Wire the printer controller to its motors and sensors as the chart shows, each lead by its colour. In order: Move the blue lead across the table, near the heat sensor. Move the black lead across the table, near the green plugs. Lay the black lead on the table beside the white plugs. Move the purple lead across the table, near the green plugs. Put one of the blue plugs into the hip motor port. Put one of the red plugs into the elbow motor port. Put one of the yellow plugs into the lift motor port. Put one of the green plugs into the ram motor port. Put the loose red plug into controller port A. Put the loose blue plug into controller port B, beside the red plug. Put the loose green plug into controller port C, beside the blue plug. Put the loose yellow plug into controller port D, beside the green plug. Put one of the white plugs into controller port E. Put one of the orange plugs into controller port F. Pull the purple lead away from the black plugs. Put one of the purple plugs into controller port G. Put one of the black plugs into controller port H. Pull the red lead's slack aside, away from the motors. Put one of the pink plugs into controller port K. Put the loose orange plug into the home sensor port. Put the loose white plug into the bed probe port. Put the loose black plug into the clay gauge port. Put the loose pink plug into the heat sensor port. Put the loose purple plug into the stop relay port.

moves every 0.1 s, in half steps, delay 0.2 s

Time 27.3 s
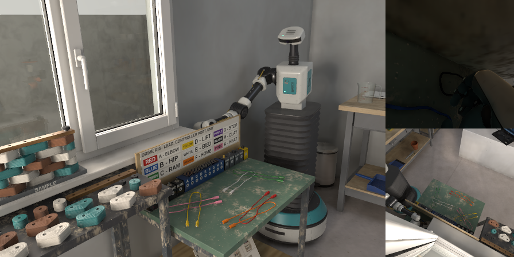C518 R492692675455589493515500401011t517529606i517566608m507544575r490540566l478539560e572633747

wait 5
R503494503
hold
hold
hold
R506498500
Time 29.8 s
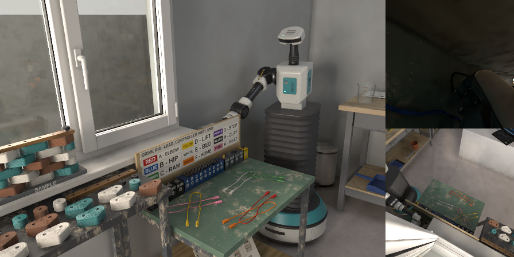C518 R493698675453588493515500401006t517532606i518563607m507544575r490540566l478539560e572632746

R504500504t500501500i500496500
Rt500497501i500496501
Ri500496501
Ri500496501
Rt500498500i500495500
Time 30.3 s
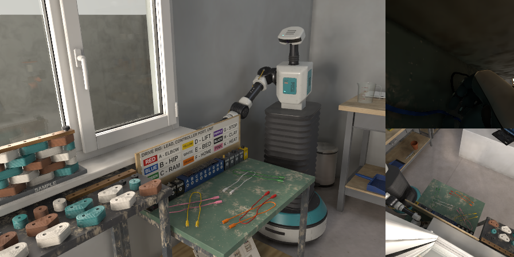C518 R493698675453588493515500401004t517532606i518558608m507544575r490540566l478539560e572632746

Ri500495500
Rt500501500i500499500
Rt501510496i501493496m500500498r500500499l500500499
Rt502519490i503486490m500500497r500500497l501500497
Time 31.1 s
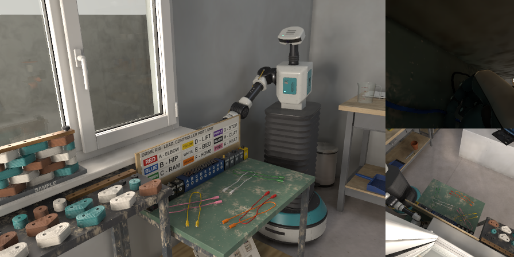C518 R493698675453588493515500401000t518538605i520550606m507544571r490540563l479540556e572632746

R503498503t503522485m500500497r500500497l500500498
R503492503t504523484i505480484m500500497l500500498
R503486503i505480483m500500497r500501497l500501498
R501476501t504524483i505479482m500500497l500501498
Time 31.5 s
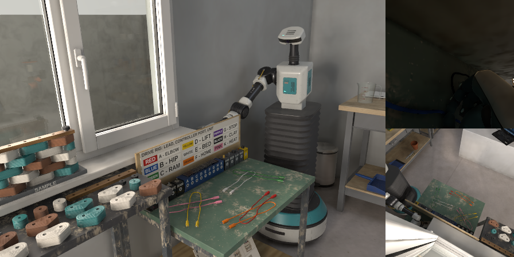C518 R493698675453588493515500401000t518538606i520549607m507544567r490540559l479540554e572633746

R501466501t503521486i504482485m500500497r500501498l500501498
R504464501t502517489i503485488m500500497r500501498l500501498
R506474503t502513492i503488491l500501498
R504484501m500501499r500501499
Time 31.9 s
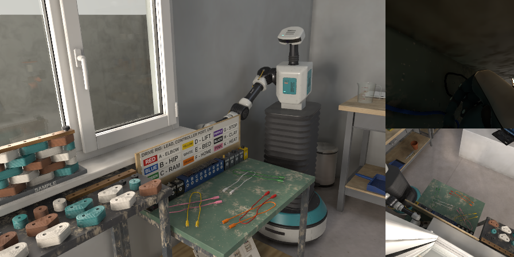C518 R493693675453588493515500401000t517538607i520549608m507544563r490541557l478541551e573635748

Rr499502499
hold
Rl500500501
R503494500
hold
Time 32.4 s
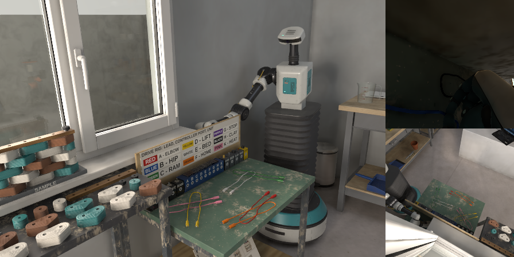C518 R493692675453588493515500401000t517538607i519549608m507545562r490543555l478542550e573636749

R501494499
hold
hold
R503496500
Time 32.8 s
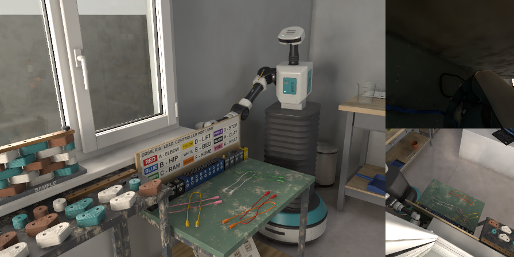C518 R493692675453588493515500401000t517538607i519549608m507545562r490543556l478542551e573635748

hold
hold
hold
R507494504501498499500
R513490510504496496500
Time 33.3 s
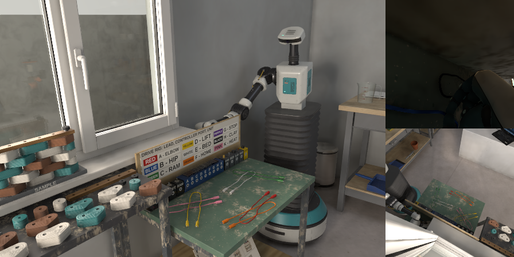C518 R493692675453588493515500401000t517538607i519549608m507545562r490543556l478542551e573635748

R520480520510494490500
R527468530514492486500
R534448537519488485500
R541428541521486485500t502516490i503486489
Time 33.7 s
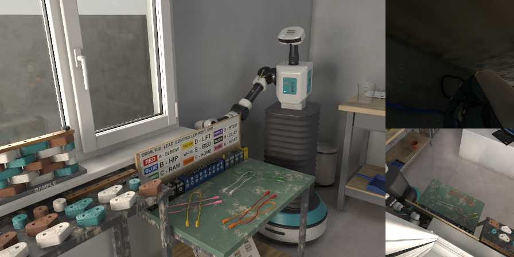C518 R496689678458591496519505402000t517538607i519549608m507545562r490543556l478542551e573637750

R542400540521486488500t503518488i504484487
R541382539518486493500t503520486i504483485
R536372532513488499500t504522484i505481483
R532368524508490503500t504524482i505479481
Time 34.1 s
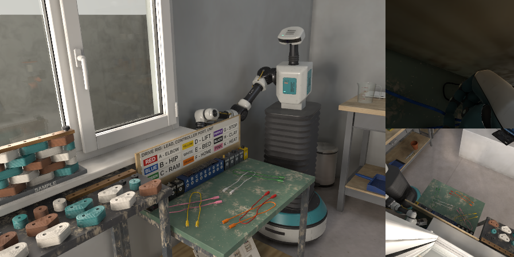C518 R504672686465594505529516405000t517538607i519549608m507545562r490543556l478542551e572638754

R528364520504492507500t504525481
R527364519501494510500
R524364519497498514500i506479480
R522362520494500517500i506478480
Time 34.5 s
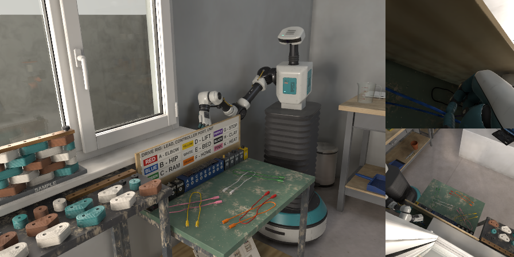C518 R509647691460592506533520408000t517539607i519549608m507545562r490543556l478542551e569635753

R518364521491502520500
R517364523488502522500
R515364521483502522500
R517364517480504522500t504522484i505481483
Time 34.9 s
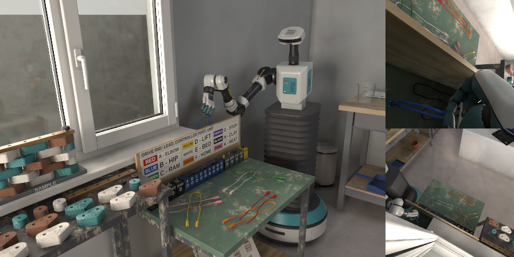C518 R512620694448586501530519407000t517539608i519549608m507545562r490543556l478542551e567630751

R517366512477504522500t503519487i504484486l501500500
R520366506473502524500t502515491i503487490m500501499l500500499
R518364504470502524500t502514492i503488491m500501500
R517364503469502522500
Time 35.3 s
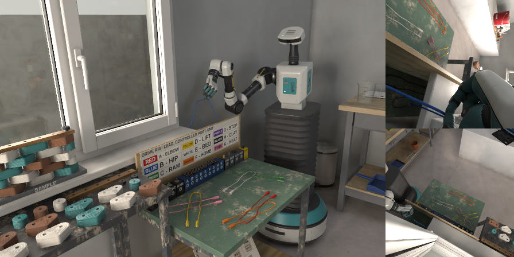C518 R514594696435575489526508404000t517539608i519549608m507545562r490543556l478542551e564623747

R516366502466502522500t502514491l501500501
R517370500466500522500
R518376499467498521500
R520386497470498518500
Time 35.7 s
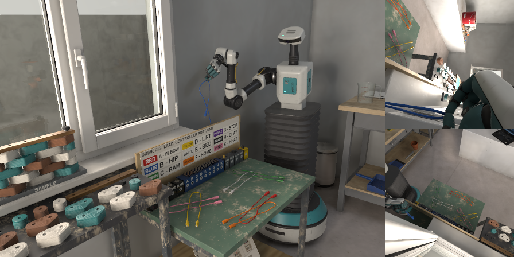C518 R517567696425561474525490404000t517539608i519549609m507546562r490543555l478542551e562613743

R518406499474498514500
R517426497479498512500
R513450499486498508500
R510466499491498506500
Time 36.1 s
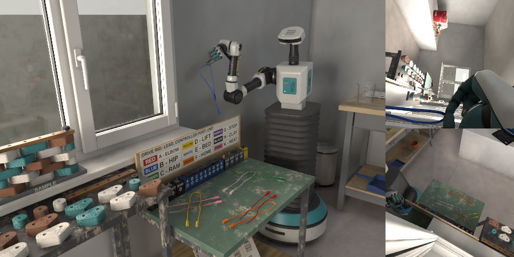C518 R519548695420547463528476407000t517539608i519549609m507546562r489543556l478542551e561605739

R507482501494500503500
R504492501
hold
hold
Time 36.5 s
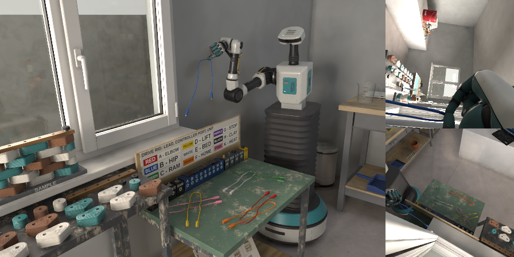C518 R520544695419543461529472409000t517539608i519549609m507546562r489543556l478542551e562604738

hold
hold
R506498500
hold
